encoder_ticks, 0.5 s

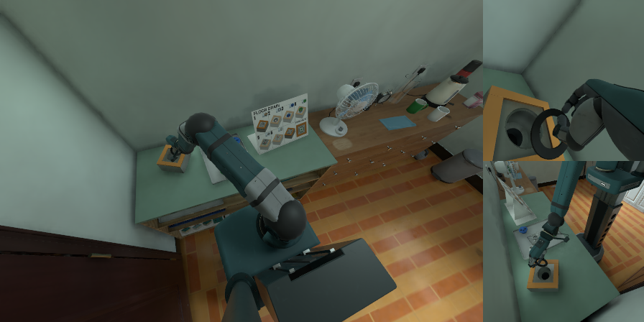R joints -25 66 82 -27 0, 713 316 941, 34 15 -93, 84 39 37, 0, tips 18 37 106, 18 59 107, 6 44 68. Torso joints 790. Base. Camera 5 148 1728, 50 -19 -85, -36 -93 0
1768,2803,2981,1741,2046,0,18,37,106,18,59,107,6,44,68,790,0,0,2048

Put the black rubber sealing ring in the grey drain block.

1737,2862,2889,1744,2052,1,18,38,105,18,57,107,6,44,65,790,0,0,2048
